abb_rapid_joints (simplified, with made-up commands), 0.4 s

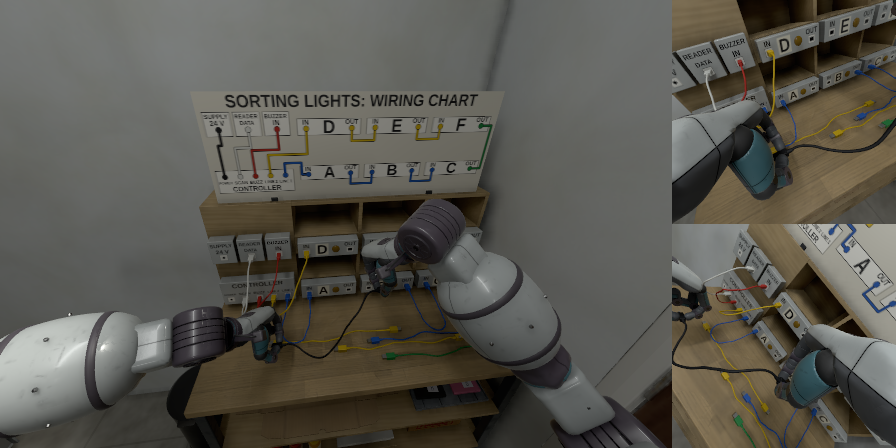R joints 53 30 -30 126 37 -103 18, 614 -112 269, 8 -13 -99, 88 47 1, 0, tips 22 44 153, 25 71 155, 9 56 79. L joints 73 64 -82 130 34 -56 85, 558 148 114, 0 -32 -95, -100 0 0, 0, tips 24 -45 133, 27 -72 135, 9 -55 79. Torso joints 539. Base. Head 0 29. Camera 157 0 695, 88 0 -48, 0 -100 0
T_ROB_R: MoveAbsJ [53.5,29.9,-29.9,126.4,37.0,-103.2,18.0], v10, fine, tool0;
T_ROB_R: g_MoveTo 0.0;
T_ROB_R: Set_thumb [22.3,44.4,152.8];
T_ROB_R: Set_index [25.0,70.6,155.0];
T_ROB_R: Set_middle [8.8,55.7,78.8];
T_ROB_L: MoveAbsJ [72.5,64.1,-82.3,130.2,33.5,-56.0,85.4], v10, fine, tool0;
T_ROB_L: g_MoveTo 0.0;
T_ROB_L: Set_thumb [24.1,-44.7,132.7];
T_ROB_L: Set_index [27.1,-72.4,134.5];
T_ROB_L: Set_middle [8.9,-55.3,78.8];
Set_torso [539.4];
Set_base [0.0,0.0,0.0];
Set_head [-0.1,28.7];

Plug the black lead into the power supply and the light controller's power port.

T_ROB_R: MoveAbsJ [59.6,27.2,-35.9,125.2,38.1,-104.3,18.9], v150, fine, tool0;
T_ROB_R: Set_thumb [26.8,62.5,146.7];
T_ROB_R: Set_index [27.4,53.4,148.7];
T_ROB_R: Set_middle [8.8,55.8,78.9];
T_ROB_L: MoveAbsJ [66.8,67.5,-82.3,127.0,29.2,-46.4,88.8], v150, fine, tool0;
T_ROB_L: Set_thumb [26.1,-49.7,130.7];
T_ROB_L: Set_index [27.9,-67.9,132.5];
T_ROB_L: Set_middle [8.9,-54.6,79.3];
Set_torso [540.4];
